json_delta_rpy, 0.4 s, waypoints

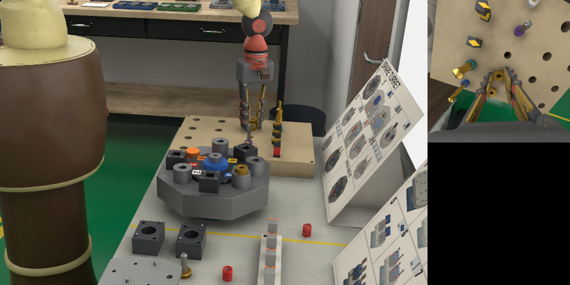R 593 -121 22, 0 0 -100, -100 -4 0, 26. Base. Camera 119 -1421 572, 25 88 -41, 96 -26 2

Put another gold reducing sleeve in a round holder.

{"arm": {"position": {"x": -10.8, "y": -10.3, "z": 93.2}, "rotation": {"roll": 0.0, "pitch": -0.1, "yaw": 0.0}, "grip": 0.12}}
